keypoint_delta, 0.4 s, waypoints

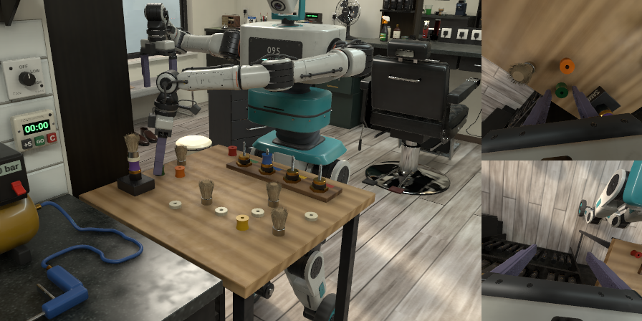R -295 362 1635, 0 100 0, 80 0 -61, 128. L -246 518 1244, -18 98 -3, 14 0 -99, 54. Base. Camera 542, 0 37 93, 100 0 0

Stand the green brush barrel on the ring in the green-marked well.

R500500500 L501508499500501500499501500
